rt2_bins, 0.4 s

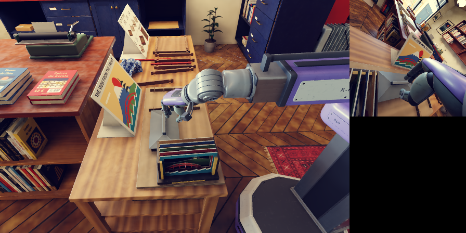R 654 -238 198, -6 -17 -98, 65 -75 9, 26, tips 15 27 122, 20 67 122, 4 69 123, -13 68 119, -27 71 108. Base. Camera 781 266 680, -19 -71 -68, -96 27 -1

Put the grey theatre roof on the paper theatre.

0 133 90 127 137 132 185 182 128 128 128 128 128 128 128 128 128 128 128 128 128 128 128 128 128 128
